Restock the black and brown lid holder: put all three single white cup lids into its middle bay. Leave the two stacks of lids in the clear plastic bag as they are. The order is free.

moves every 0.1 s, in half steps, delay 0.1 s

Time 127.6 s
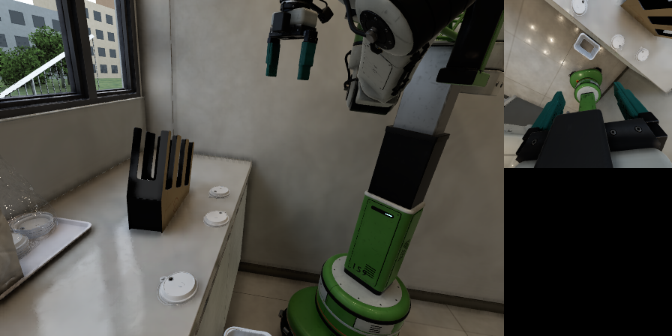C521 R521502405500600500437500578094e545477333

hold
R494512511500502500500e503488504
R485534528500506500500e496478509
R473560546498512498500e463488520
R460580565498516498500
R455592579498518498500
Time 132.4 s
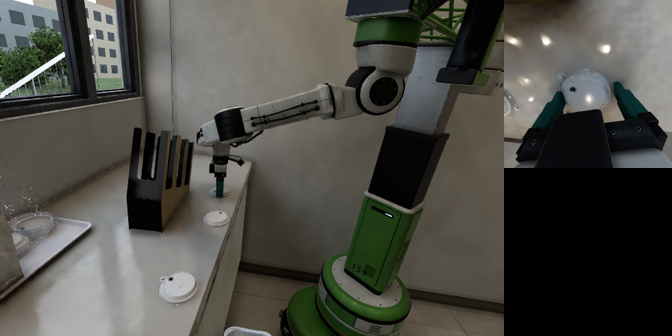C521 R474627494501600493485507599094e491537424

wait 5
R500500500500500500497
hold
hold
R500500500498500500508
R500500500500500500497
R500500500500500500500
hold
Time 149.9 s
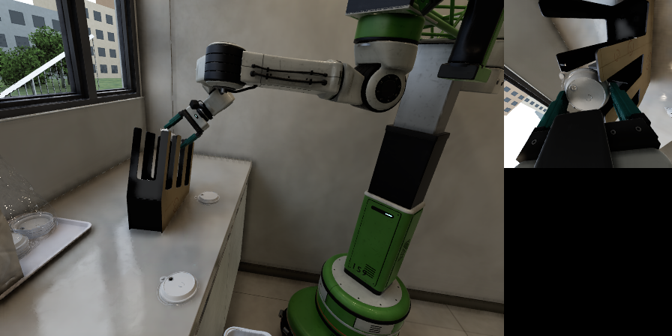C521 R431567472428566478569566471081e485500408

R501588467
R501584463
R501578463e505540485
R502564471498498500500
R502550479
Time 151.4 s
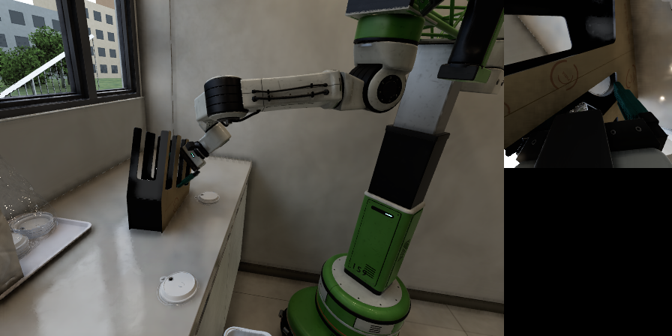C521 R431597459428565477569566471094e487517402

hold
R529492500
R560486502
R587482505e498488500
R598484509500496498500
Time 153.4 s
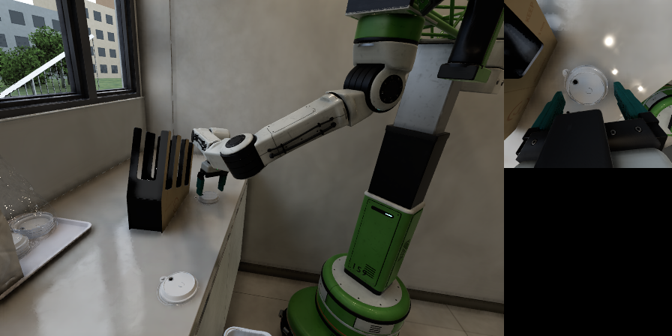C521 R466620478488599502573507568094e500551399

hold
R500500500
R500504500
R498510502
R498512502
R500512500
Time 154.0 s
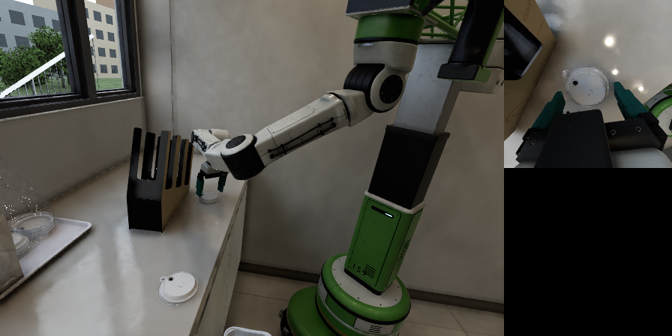C521 R466622478488599502573508568094e500551399

R500512500
R500514500
R500514502
R502512500
R502510500
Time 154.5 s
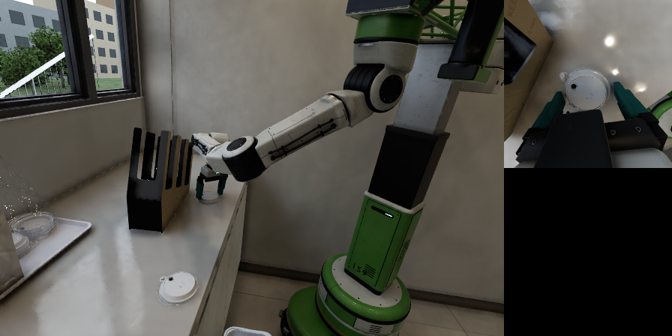C521 R466625479487599502573508568094e501553400

R500508500
R500508502
R500510502
R500500500
hold
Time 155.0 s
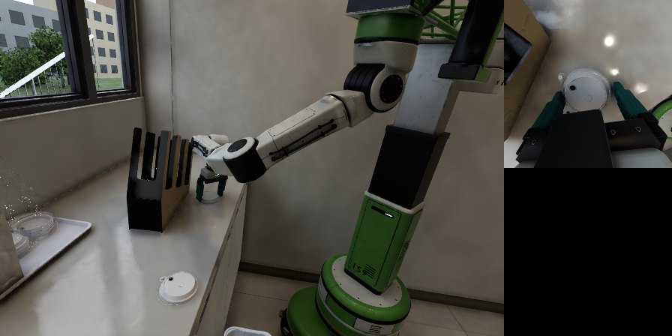C521 R466627479488599503573507568094e501554400

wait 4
R500500502500500500497
hold
hold
R500500500500500502508
hold
R500500500500500500497
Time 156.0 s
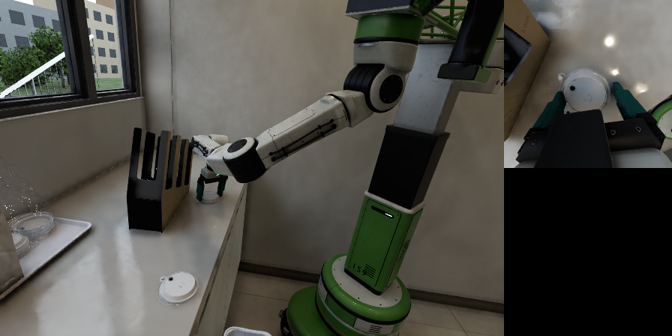C521 R466627479487599503573508568091e501554400

hold
hold
R500500500500500500508
hold
R500500500500500500497
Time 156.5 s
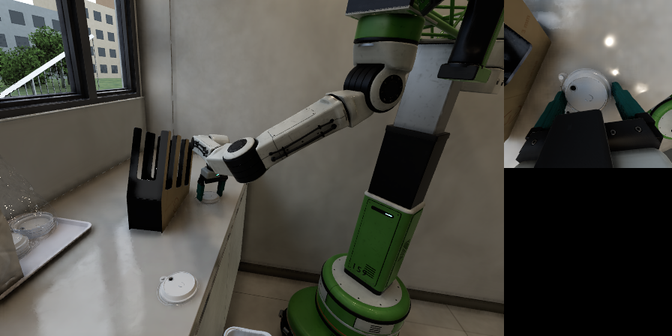C521 R466627479487599503573507568088e501554400

hold
hold
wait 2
R500500500500500500497
hold
hold
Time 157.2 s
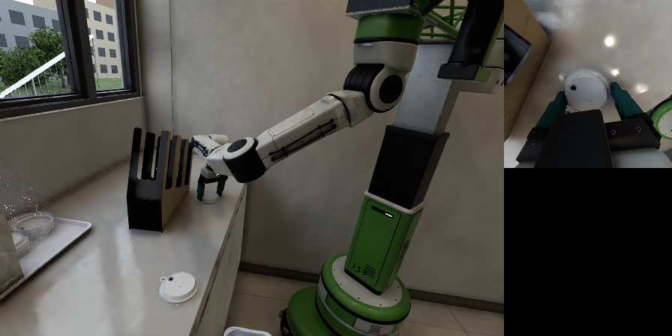C521 R466627479487599503573508568085e501554400

hold
R500500500500500500497
R500500500500500500496
R500500500500500500508
R500500500502500500508
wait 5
R502472500496502501500
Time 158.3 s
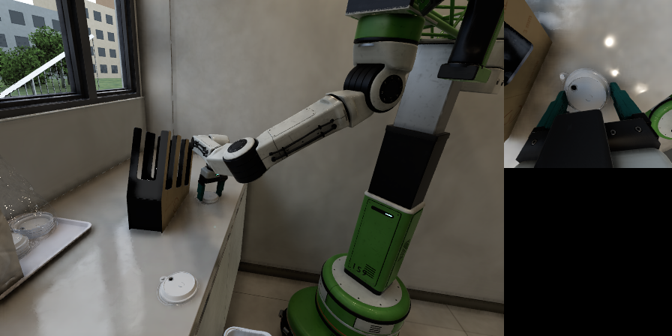C521 R466627479487599503573507568082e501554400

R504442497492508502500
R501418496483518506500
R501410494473530510500e459430519
R501394494462542516500e450408533
R500384490456550523500e451396539
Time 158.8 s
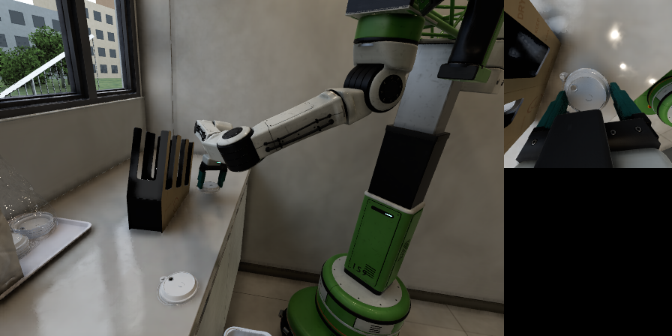C521 R466612478483598494580518557082e496545401

R496380489453554528500e457392539
R489380488453556532500e466390535
R478374490458554535500e475386528
R464370495464548536500e483382518
R447380501472540530500
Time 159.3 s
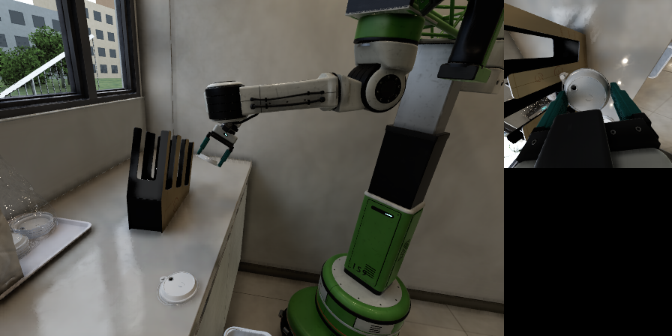C521 R464581475450582474585553502082e486517409

R433396503479532525500e498384511
R424424505485522517500e503410504
R418444507492512510500e504448501
R416462507e502480500
R420468508500502502500e502486500
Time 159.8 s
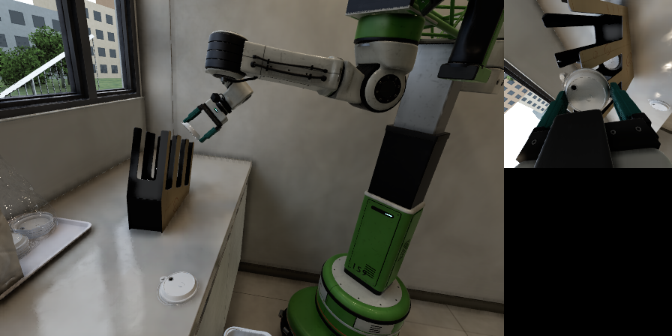C521 R447557476429566476570565471082e485493411

R436478507
R455486507
R475490505
hold
hold
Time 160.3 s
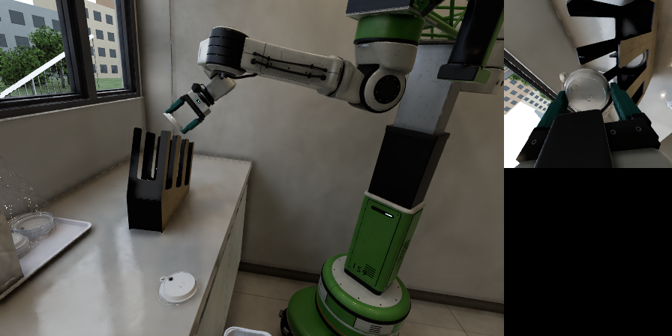C521 R432552478428565476569566471082e485491412

hold
R499516496502502498500
R498534492504504497500
R501554484
R504566479
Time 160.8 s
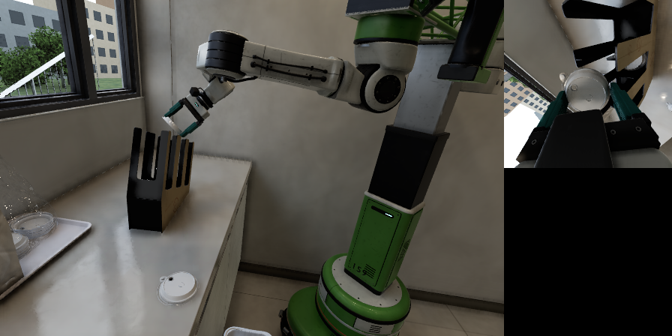C521 R431555477428566478570566471082e485493411

R503574473e499536484
R500580469e499538484
R501584467
R501586465
R501582463e505544483
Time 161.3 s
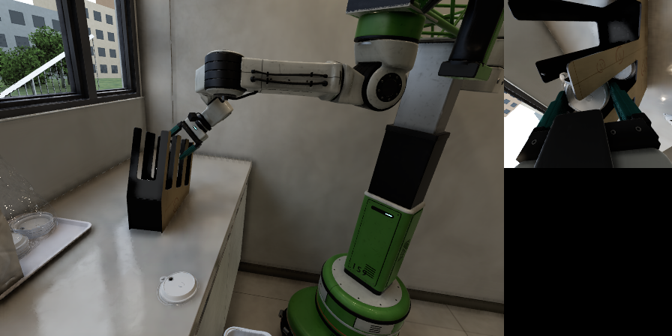C521 R431577469428566479569566471082e485504406

R503576465498500500500e504538489
R505562473e504532489
R502546479e503528495
R500534482500498500500
R499528486
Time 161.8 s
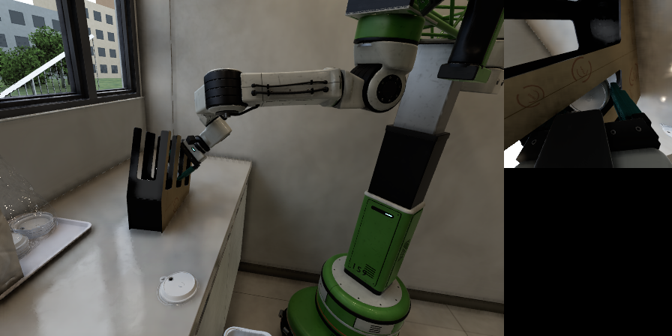C521 R432594462428566478569566470082e486513403

R498516492
R500504498498500500514
hold
hold
hold
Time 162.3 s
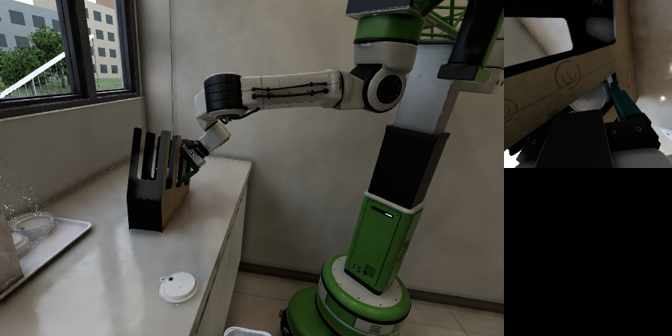C521 R432596460428566477569566470082e486516402

hold
hold
hold
R500500500
hold
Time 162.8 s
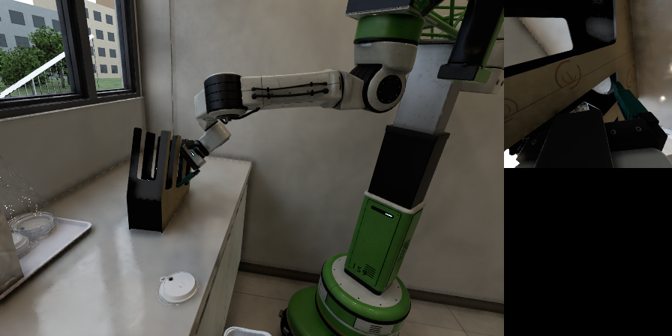C521 R431596460428566477569566470094e486516402

hold
R527494503
R554488505
R579480508
R593480503502498500500e499488496
R598486480503494495500e502490481
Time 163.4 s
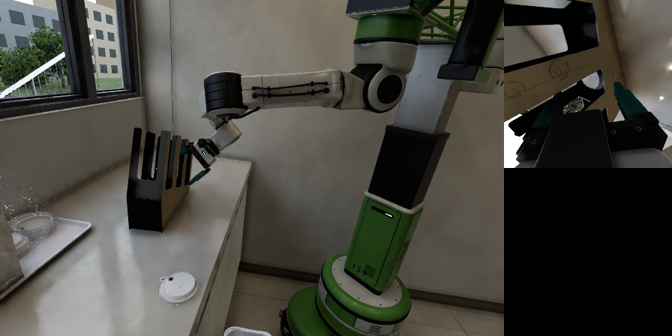C521 R444594461428566478569566470094e486515401

R596494452504492489500e509496455
R584504420505488483500e517498425
R571510400508484478500e529498402
R563516389509480476500e538496388
R559516390511480473500
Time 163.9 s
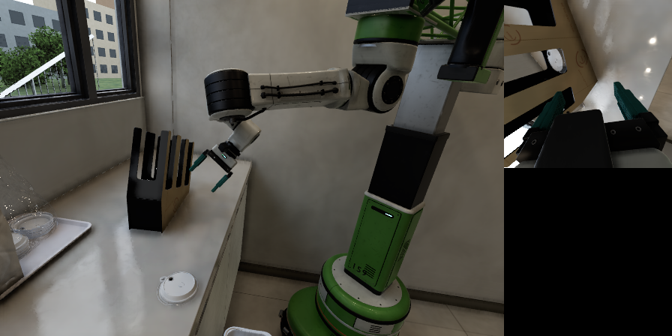C521 R464593446437574475578559479094e490513387

R557518388513480473500
R554518387515478474500e575492380
R541524383515478474500e585486385
R525530383518480476500e594486393
R500534382518482478500
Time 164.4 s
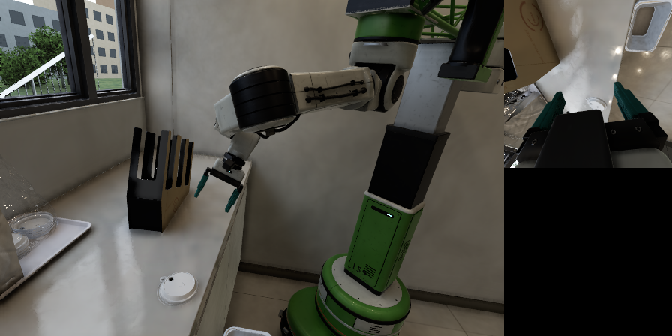C521 R478599414463590476592538503094e507511356

R482532383518482480500
R470532386519482482500
R469532388519484484500
R467532390517484484500
R466534393518484486500
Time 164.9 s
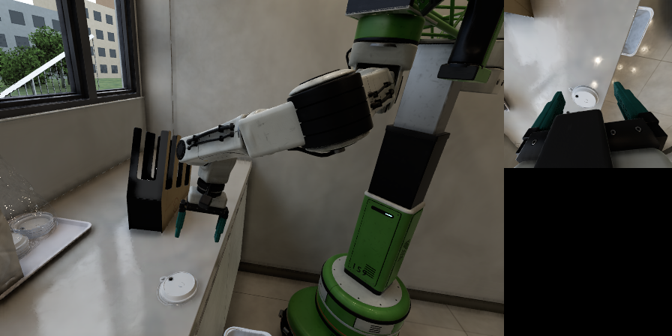C521 R472608384483598488595520523094e529511337

R466538405516486487500e527532490
R472540422514488489500e512536500
R483542457
R497540484
R500524500500500500500
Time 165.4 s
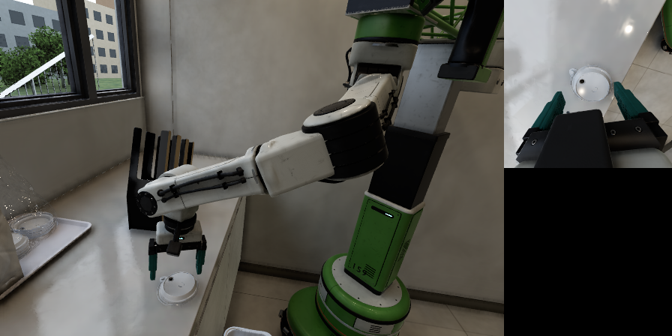C521 R466618365493600498594507534094e535519335

hold
hold
hold
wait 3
R500498502
hold
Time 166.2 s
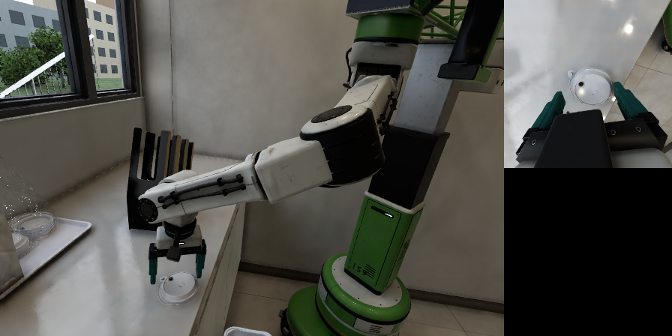C521 R466620365493600498594507534094e535522335

hold
hold
R504500499
R508504498
R511506496
R511506496
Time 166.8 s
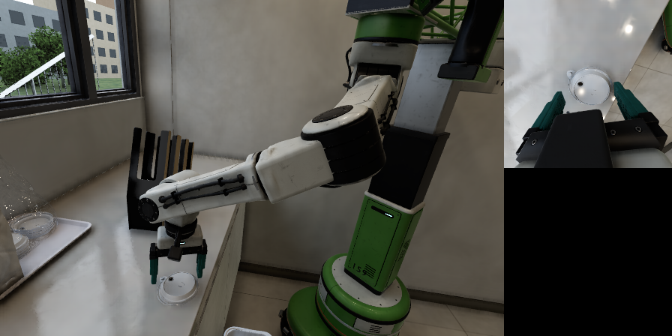C521 R466620365493600498594507534094e535522335

R511504496
R510504498
R508506498500502500500
R504510499
R502512500
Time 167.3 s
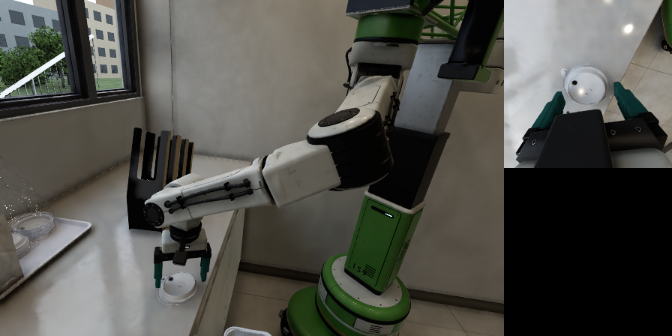C521 R469622364493600498594507533094e537522334

R500510500
R498510500
R500510500
R502512502
R502512502
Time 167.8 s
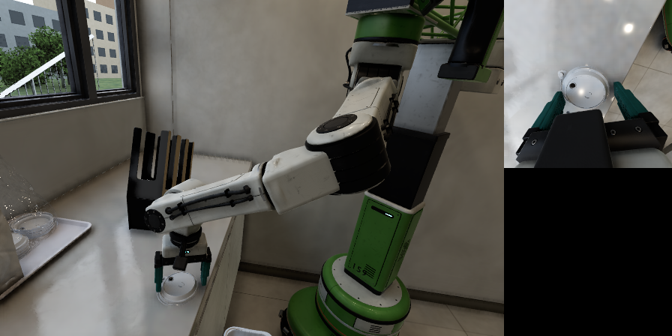C521 R469625364493600498594507533094e537525335

R502510500
R502510500e495500503
R500510500
R500500500e502504500
hold
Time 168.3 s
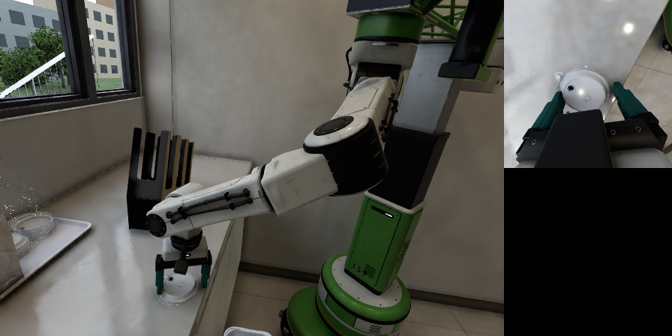C521 R469627364493600498594507533094e537525335

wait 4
R500498500500500500497
hold
hold
R500500500498500502508
R502500500500500500508
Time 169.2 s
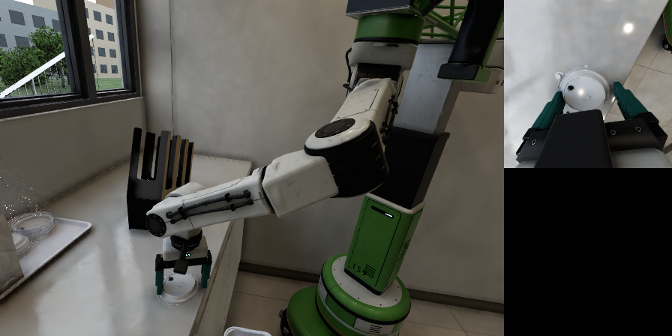C521 R469627364493600498594507533094e537526335

R502500500500500500497
hold
hold
hold
R500500500500500500497
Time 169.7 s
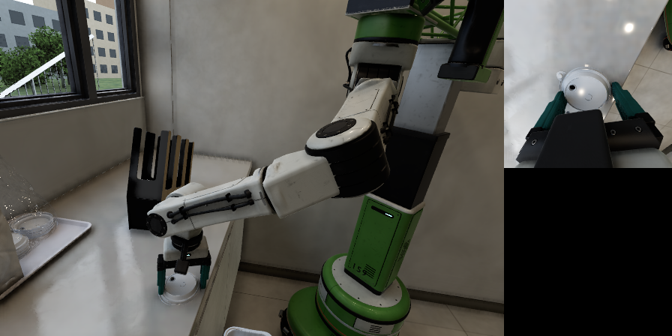C521 R469627364493600497594508533088e538526335

hold
hold
R500500502500500500497
hold
hold
R500500500
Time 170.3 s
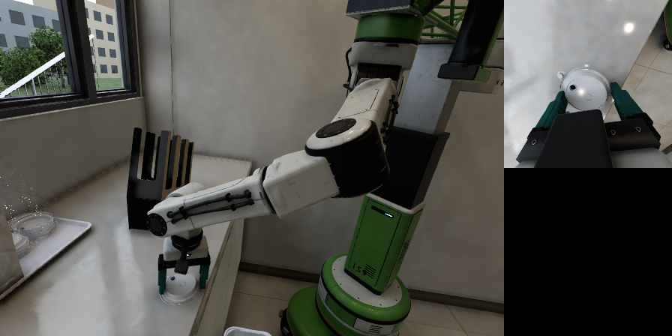C521 R469627364493600497594508533084e537526335

R500500500500500500497
R500500500500500500496
R500500500500500500508
R500484500498502500500
R498458500496502503508
R494436511495506505500
R493426534491508508500
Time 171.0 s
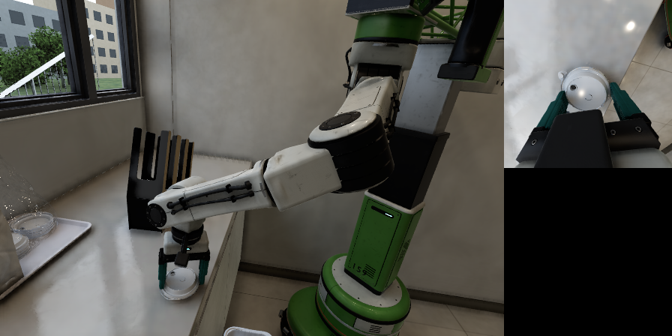C521 R469622364491600496594510532082e538523334

R492428563488512513500e472442504
R492436589485514515500
R493444604483516516500
R492448610483516518500
R492446612484516520500
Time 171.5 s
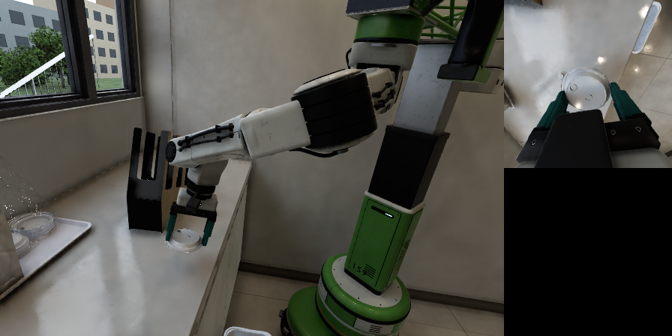C521 R467605384477596485595525518082e530511336

R491442616484516520500e421474555
R489438617484516520500e416476568
R490438619484518522500e415476581
R492440618486516519500e416480589
R491442616488514519500e422482596
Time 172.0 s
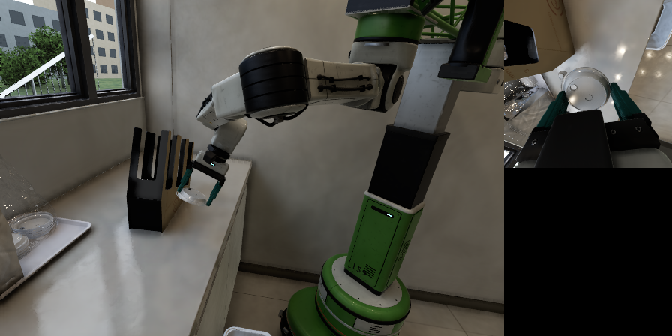C521 R465589415457588478590544499082e510505352

R488446613488514519500e429488600
R486444609489514517500e437484603
R484444611491512516500e445480609
R484442613491512516500e452478614
R485440615491512516500e461476616
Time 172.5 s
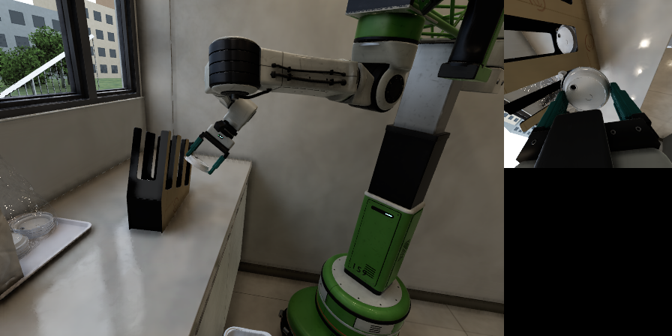C521 R462575444441577476581556484082e492500378

R484438613491512516500e470474614
R479440604491512516500e481474604
R466442593493510514500e489472586
R447448570494506509500e494474562
R428458547497504505500e499480535
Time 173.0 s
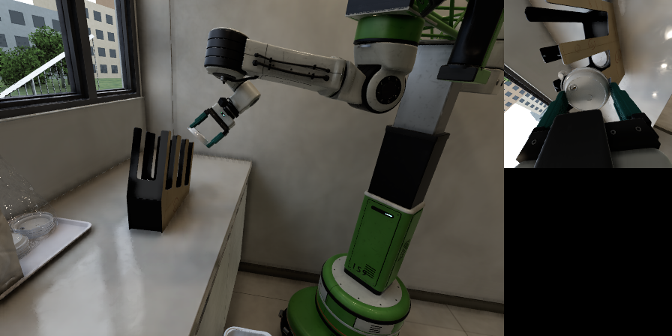C521 R455559471430567476571565472082e486493406

R416466527e501486516
R411474516500502502500e501494506
R421478512e499496506
R440484508
R464492505
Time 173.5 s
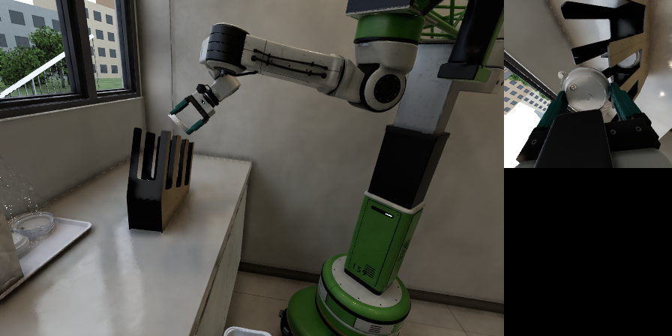C521 R436552477428566476570565471082e485490412

R484498501
hold
hold
hold
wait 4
R502516491
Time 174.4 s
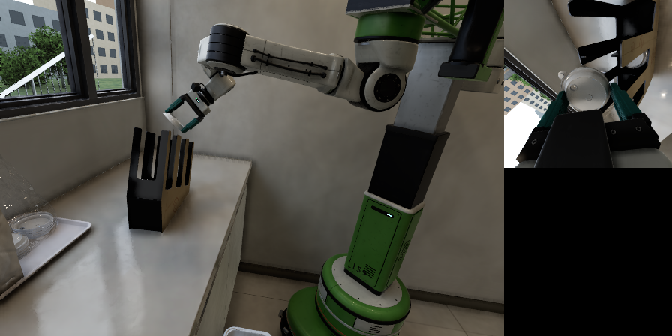C521 R432551478428565476569566471082e485490413

R503534485498498500500
R501554477
R501566475
R500578471e499540484
R500584469e499540486
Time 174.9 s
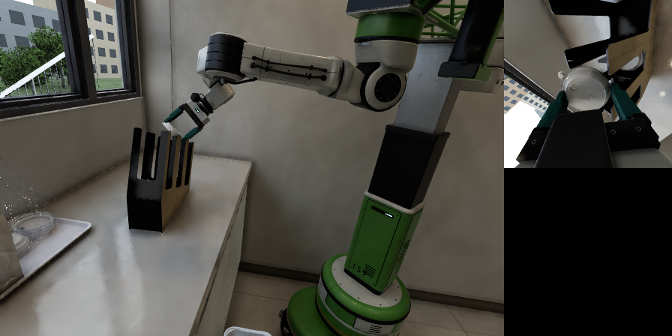C521 R432561474428565475570566471082e485496411

R499586467
R499586465
R499584464
R499576464498498502500e503538487
R500560469
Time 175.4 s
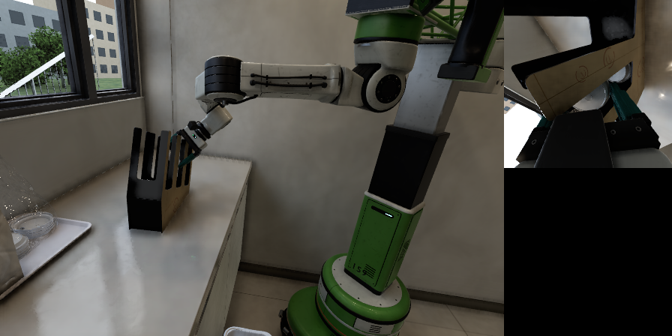C521 R431584465428565475570565471082e485508406

R502546479
R503536485
R502528489
R501516494
R500506498498500500514
